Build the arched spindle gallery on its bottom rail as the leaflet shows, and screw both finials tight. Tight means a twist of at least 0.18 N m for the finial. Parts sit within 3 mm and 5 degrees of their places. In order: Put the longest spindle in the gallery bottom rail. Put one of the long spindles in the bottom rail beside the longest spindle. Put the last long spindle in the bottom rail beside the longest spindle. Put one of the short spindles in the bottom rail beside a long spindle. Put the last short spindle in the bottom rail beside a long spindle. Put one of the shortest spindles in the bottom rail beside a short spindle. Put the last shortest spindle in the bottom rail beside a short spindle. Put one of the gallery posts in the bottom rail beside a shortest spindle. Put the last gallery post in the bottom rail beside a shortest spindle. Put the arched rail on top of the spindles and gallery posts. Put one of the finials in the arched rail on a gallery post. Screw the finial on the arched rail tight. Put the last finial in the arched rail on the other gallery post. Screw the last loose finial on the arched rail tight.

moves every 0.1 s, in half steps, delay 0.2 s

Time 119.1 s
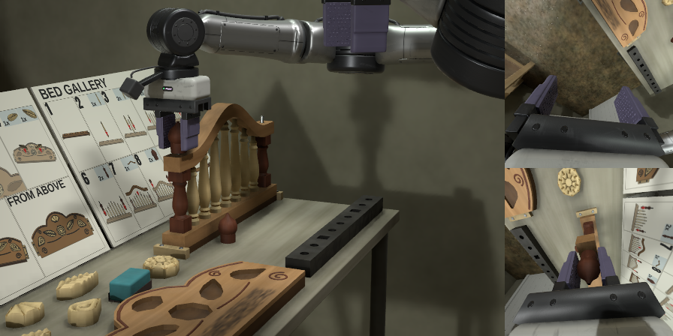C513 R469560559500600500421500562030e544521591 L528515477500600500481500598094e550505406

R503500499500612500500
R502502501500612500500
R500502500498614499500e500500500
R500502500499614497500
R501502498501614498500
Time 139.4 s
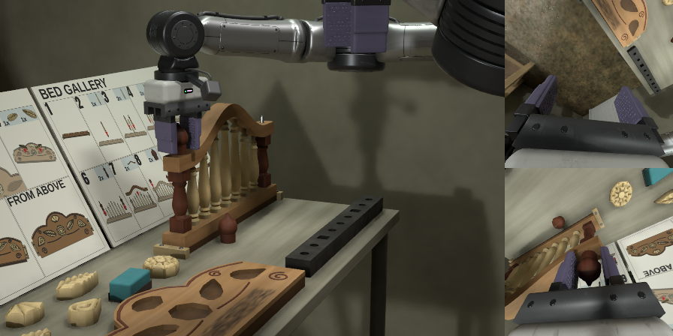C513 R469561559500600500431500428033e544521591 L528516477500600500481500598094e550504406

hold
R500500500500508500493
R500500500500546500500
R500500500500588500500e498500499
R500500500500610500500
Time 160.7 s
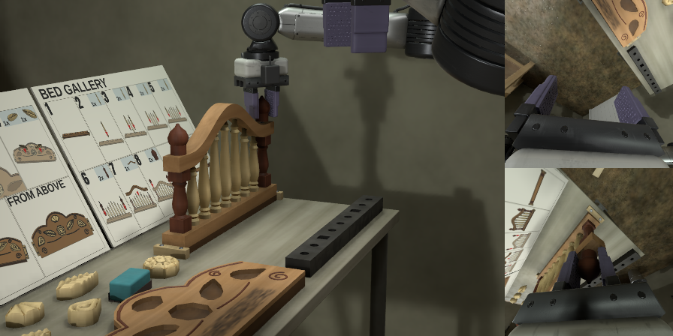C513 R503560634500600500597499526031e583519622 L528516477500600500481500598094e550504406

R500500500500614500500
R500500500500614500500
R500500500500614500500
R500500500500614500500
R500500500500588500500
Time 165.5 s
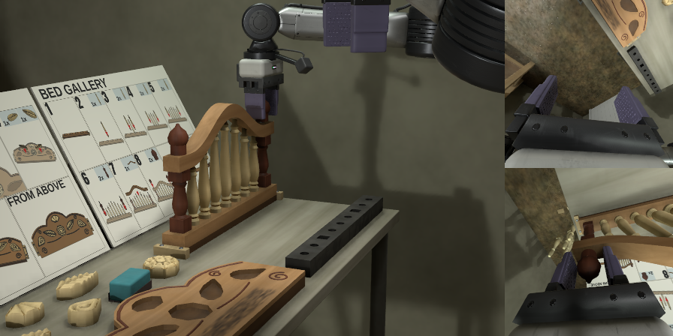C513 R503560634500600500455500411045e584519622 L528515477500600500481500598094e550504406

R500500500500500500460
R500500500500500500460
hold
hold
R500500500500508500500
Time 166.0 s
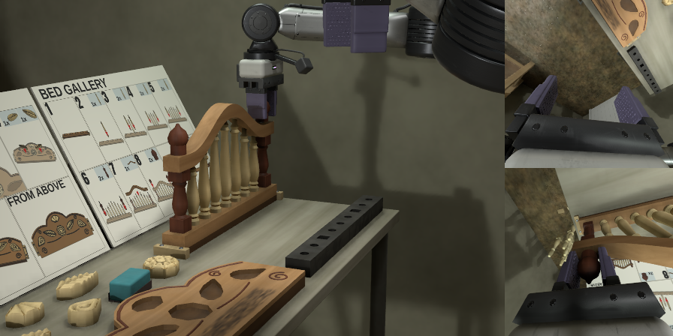C513 R503560634500600500455500411031e584519622 L528516477500600500481500598094e550504406

R500500500500548500500
R500500500500588500500
R500500500500608500500
R500500500500612500500
R500500500500614500500
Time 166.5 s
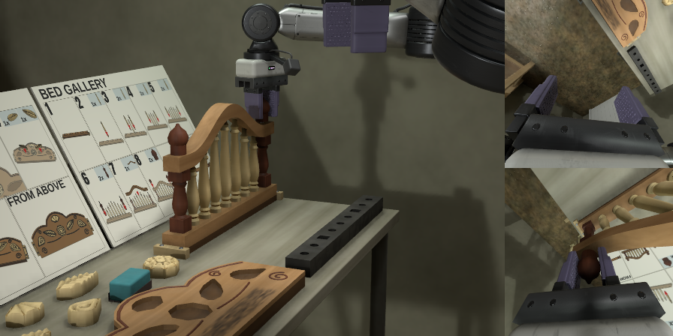C513 R503560634500600500416500446031e584519622 L528516477500600500481500598094e550504406

R500500500501614498500
R500500500501614498500
R500500500501612498500
R500500500500612500500
R500500500500614500500
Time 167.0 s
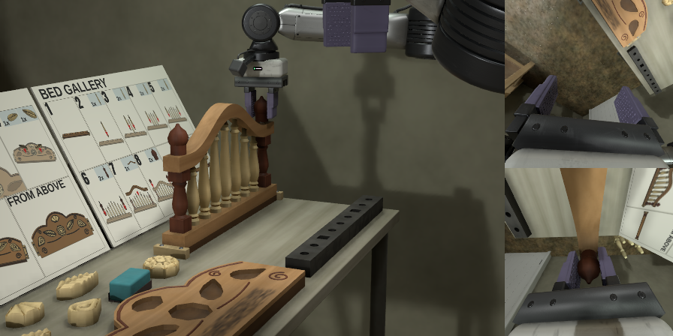C513 R503560634500600500411500546031e584519622 L528516477500600500481500598094e550504406

R500500500498614499500
R500500500499614497500e499494502
R501500498499614497500
R501500498500612500500
R501500498500612500500
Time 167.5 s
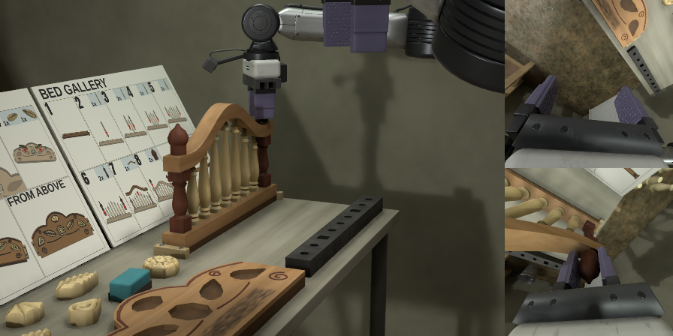C513 R503560634500600500496500600031e584519622 L528515477500600500481500598094e550504406

R500500500498614499500
R500500500498614499500
R500500500500612500500
R501500498500612500500
R501500498500614500500
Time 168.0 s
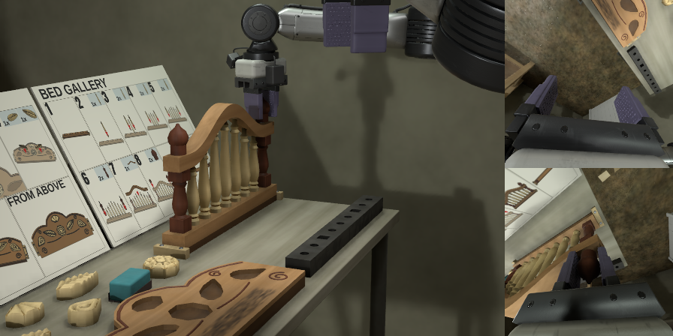C513 R503560634500600500584500554031e583519622 L528516477500600500481500598094e550504406

R500500500500614500500
R500500500500614500500
R500500500500612500500
R500500500500612500500
R500500500500612500500
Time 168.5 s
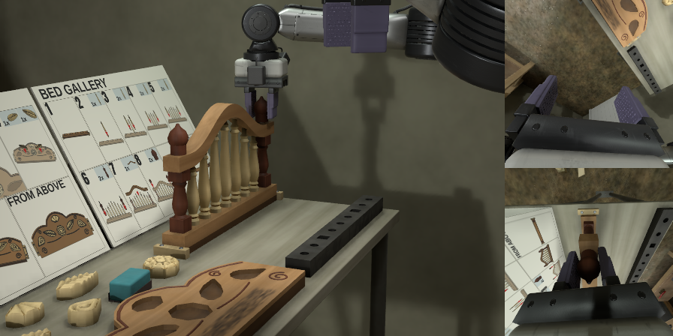C513 R503560634500600500589500454031e584519622 L528516477500600500481500598094e550504406

R500500500500606500500e499496502
R500500500500568500500
R500500500500526500500
hold
hold
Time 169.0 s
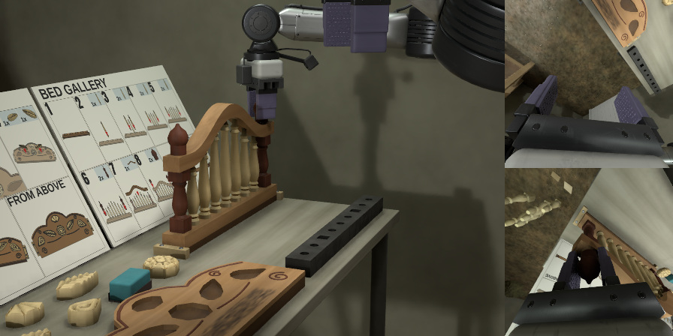C513 R503560634500600500537500407031e584519622 L528516477500600500481500598094e550504406

R500500500500500500515
R500500500500500500513
hold
hold
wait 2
R500500500500492500500
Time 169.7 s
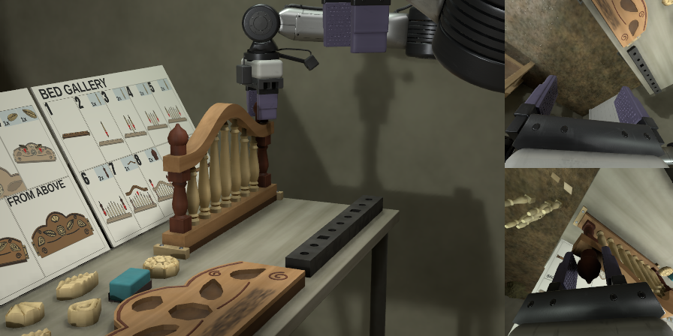C513 R503560634500600500537500407044e584519622 L528516477500600500481500598094e550504406

R500500500500452500500
R500500500500412500500
R500500500500392500500
R500500500500388500500
R500500500500386500500
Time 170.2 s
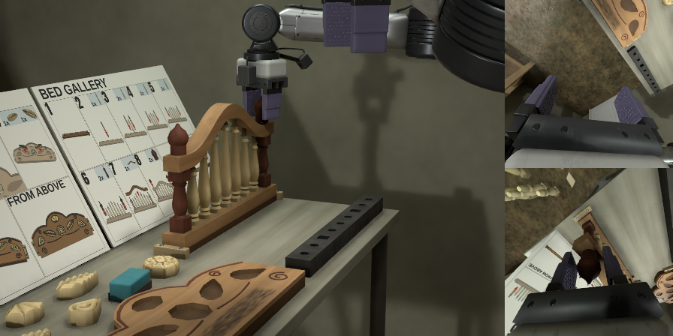C513 R503560634500600500579500439044e584519622 L528516477500600500481500598094e550504406

R500500500500386500500
R500500500500386500500
R500500500500388500500
R500500500500388500500e499494502
R500500500500386500500
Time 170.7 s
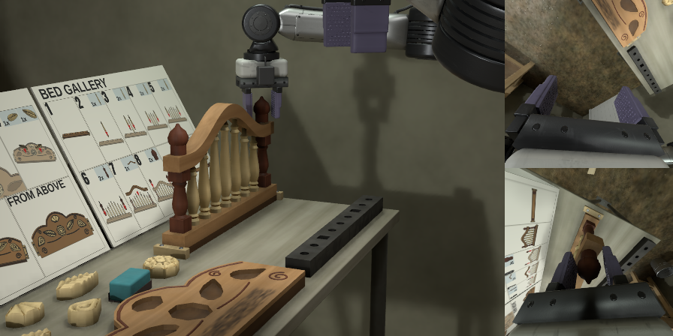C513 R503560634500600500593500538044e584519622 L528516477500600500481500598094e550504406

R500500500500386500500
R500502500500388500500
R500500500500388500500
R500498500500388500500
R500500500500388500500
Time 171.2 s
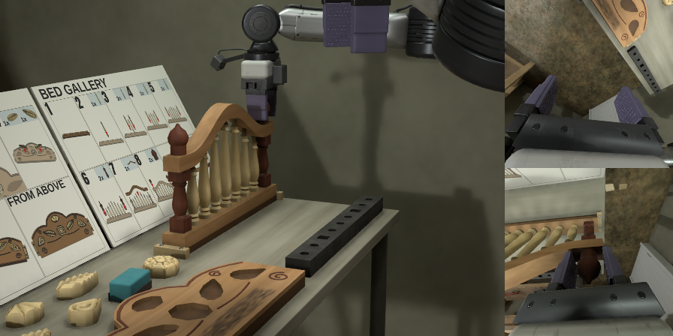C513 R503560634500600500513500599044e584519622 L528516477500600500481500598094e550503406

R500500500500386500500
R500500500500386500500
R500500500500386500500
R500500500500388500500
R500500500500388500500
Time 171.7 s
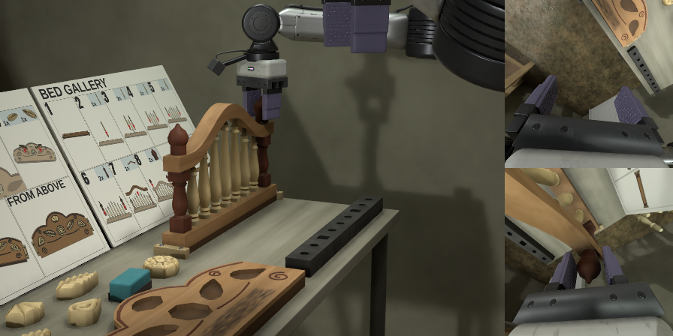C513 R503560634500600500421500561044e584519622 L528516477500600500481500598094e550503406

R500500500500386500500
R500500500500386500500
R500500500500388500500e501494503
R500500500500388500500
R500500500499388502500
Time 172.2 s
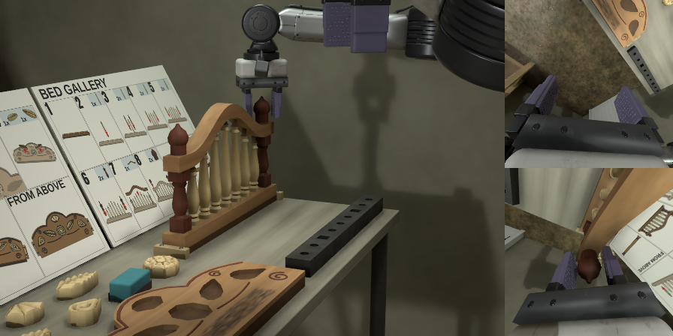C513 R503560634500600500407500462044e584519622 L528516477500600500481500598094e550503406

R500500500500394500500
R500500500500432500500
hold
hold
R500500500500500500460
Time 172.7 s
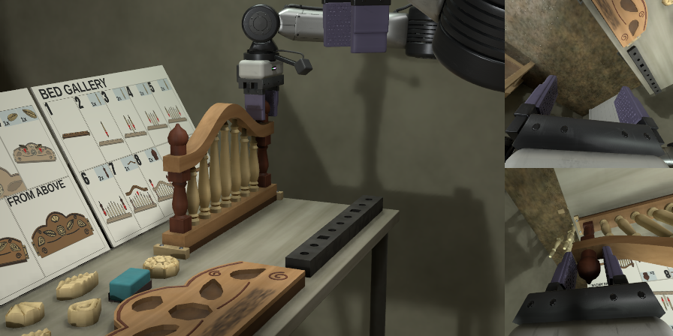C513 R503560634500600500455500411044e584519622 L528516477500600500481500598094e550503406

R500500500500500500460
R500500500500500500460
hold
hold
R500500500500500500464
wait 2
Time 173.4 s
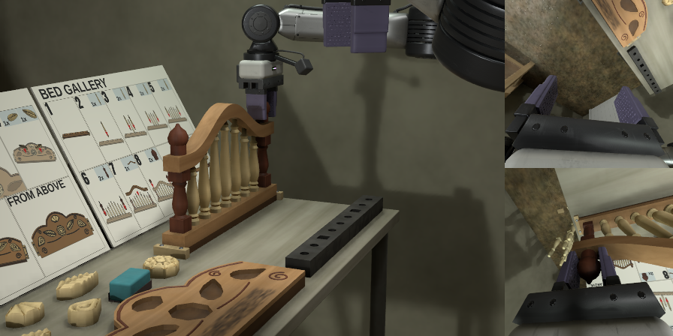C513 R503560634500600500455500411031e584519622 L528516477500600500481500598094e550503406

R500500500500508500500
R500500500500546500500
R500500500500588500500
R500500500500610500500
R500500500500614500500
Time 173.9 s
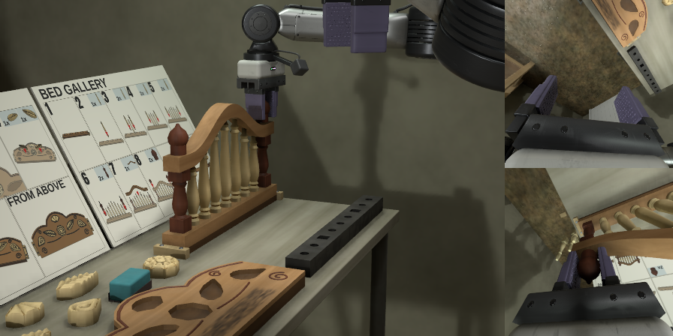C513 R503560634500600500428500430030e584519622 L528516477500600500481500598094e550503406

R500500500500614500500
R500500500501612498500
R500500500499612497500
R500500500498614499500
R501500498500614500500e500494500 Le502500501
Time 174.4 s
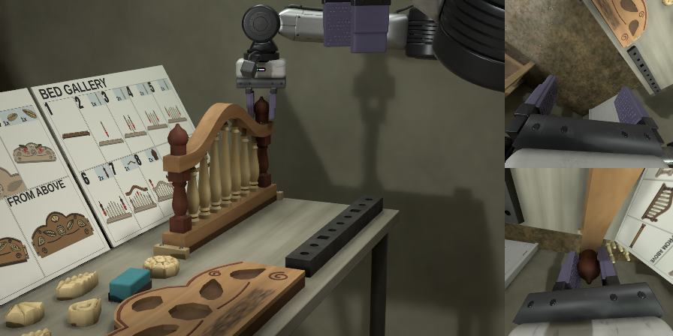C513 R503560634500600500404500527030e584519622 L528516477500600500481500598094e550503406

R501500498500614500500
R500500500498614499500
R500500500498612499500
R501500498498612499500
R501500498498614499500
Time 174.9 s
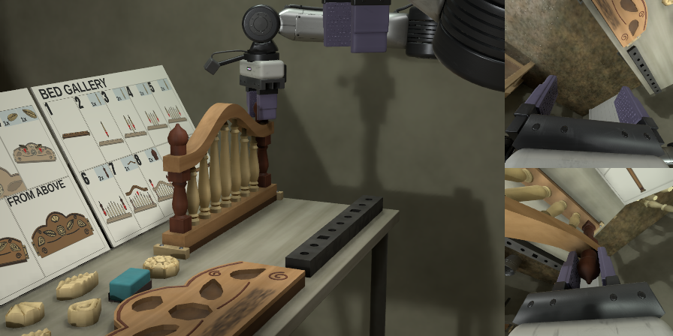C513 R503560634500600500475499597030e584519622 L528515477500600500481500598094e550503406

R501500498498614499500
R501500498498612499500
R501500498498612499500
R498500499498612499500
R498500499498612499500
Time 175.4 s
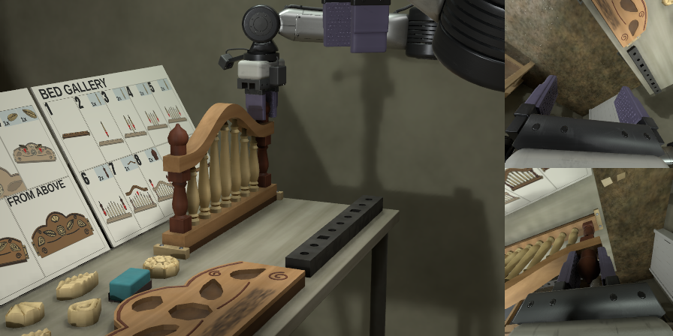C513 R503560634500600501571500570030e584519622 L528516477500600500481500598094e550503406

R501500498500614500500e501496503
R501500498500614500500
R500500500500614500500
R500500500500614500500
R500500500500612500500
